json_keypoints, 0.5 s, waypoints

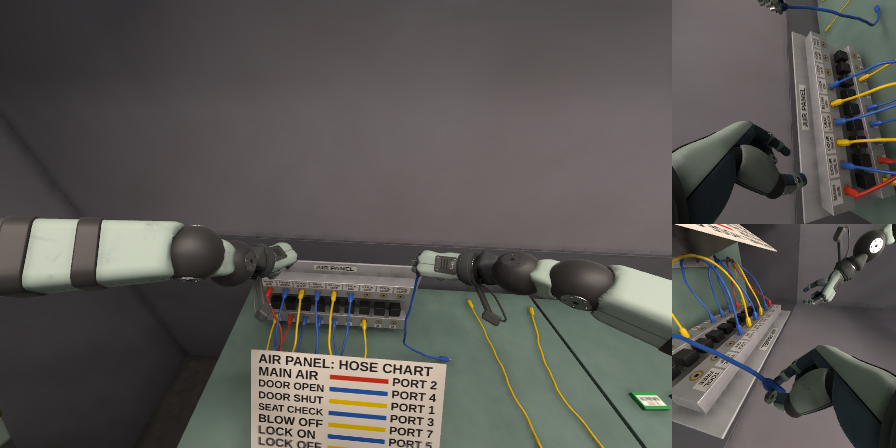R 542 -153 1193, 68 7 -73, 4 99 14, 4, tips 13 26 105, 14 49 106, 5 37 56, -8 35 50. L 498 179 1199, 35 32 -88, -77 63 -7, 17, tips 12 -19 105, 13 -60 105, 5 -36 62, -8 -34 55. Base. Camera 142 9 1598, 81 9 -58, 11 -99 0
{"right": {"points": [460.8, -161.5, 1281.5, 541.3, -164.9, 1191.7, 542.4, -141.0, 1195.0], "thumb": [12.8, 26.3, 104.6], "index": [13.7, 49.1, 105.8], "middle": [5.3, 37.0, 56.0], "ring": [-8.4, 35.0, 49.8]}, "left": {"points": [455.6, 140.6, 1304.8, 483.3, 190.9, 1197.8, 511.8, 167.5, 1200.6], "thumb": [12.5, -18.7, 104.7], "index": [12.5, -60.1, 105.4], "middle": [5.1, -36.4, 62.1], "ring": [-8.3, -33.7, 55.1]}, "base": [0.0, 0.0, 0.000]}

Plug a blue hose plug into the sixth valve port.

{"right": {"points": [486.9, -80.9, 1131.4, 535.9, -73.9, 1021.6, 535.1, -54.1, 1024.3], "thumb": [12.7, 32.5, 102.9], "index": [14.5, 42.7, 103.9], "middle": [5.3, 37.0, 56.1], "ring": [-8.4, 35.2, 49.4]}, "left": {"points": [455.5, 141.2, 1304.8, 483.0, 191.6, 1197.8, 511.9, 167.9, 1200.6], "thumb": [12.2, -18.5, 104.8], "middle": [5.0, -36.2, 62.8], "ring": [-8.5, -33.8, 54.3]}, "base": [0.1, -0.1, 0.000]}
